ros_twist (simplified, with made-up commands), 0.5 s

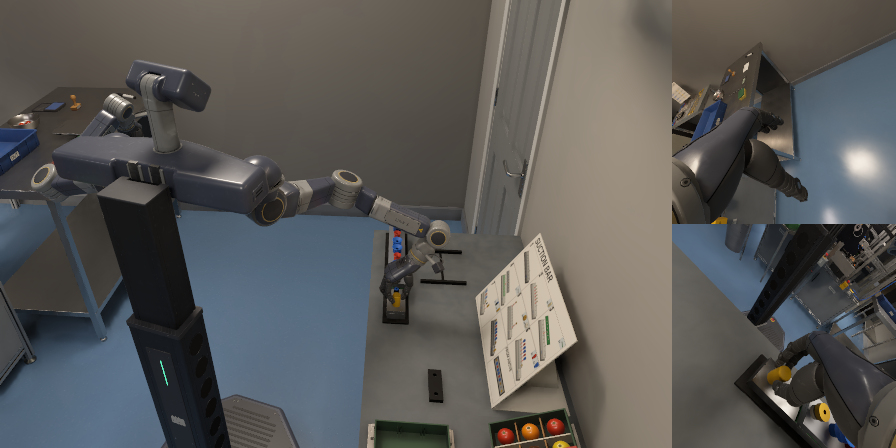R 273 -528 924, -1 0 -100, -48 88 1, 17, tips 14 30 124, 24 62 126, 6 63 125, -10 43 56, -22 41 51. L 425 450 1184, 0 0 -100, -82 -57 0, 96, tips 15 12 123, 21 -106 124, 4 -106 125, -13 -107 122, -28 -104 102. Base. Camera -927 -802 2023, 77 30 -56, 35 -94 -2

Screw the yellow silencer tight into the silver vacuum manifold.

right_twist: {linear: {x: -0.001, y: 0.000, z: 0.001}, angular: {x: 0.01, y: 0.01, z: -0.13}}
right_gripper: {position: 0.002}
right_thumb: {thumb_x: -0.001, thumb_y: -0.006, thumb_z: 0.001}
right_index: {index_x: 0.000, index_y: 0.000, index_z: 0.000}
right_middle: {middle_x: 0.000, middle_y: 0.000, middle_z: 0.000}
right_ring: {ring_x: 0.000, ring_y: 0.000, ring_z: 0.000}
right_little: {little_x: 0.000, little_y: 0.000, little_z: 0.000}
left_twist: {linear: {x: 0.000, y: 0.000, z: 0.000}, angular: {x: 0.00, y: 0.00, z: 0.00}}
left_gripper: {position: 0.096}
left_thumb: {thumb_x: 0.000, thumb_y: 0.000, thumb_z: 0.000}
left_index: {index_x: 0.000, index_y: 0.000, index_z: 0.000}
left_middle: {middle_x: 0.000, middle_y: 0.000, middle_z: 0.000}
left_ring: {ring_x: 0.000, ring_y: 0.000, ring_z: 0.000}
left_little: {little_x: 0.000, little_y: 0.000, little_z: 0.000}
cmd_vel: {linear: {x: 0.000, y: 0.000}, angular: {z: 0.000}}
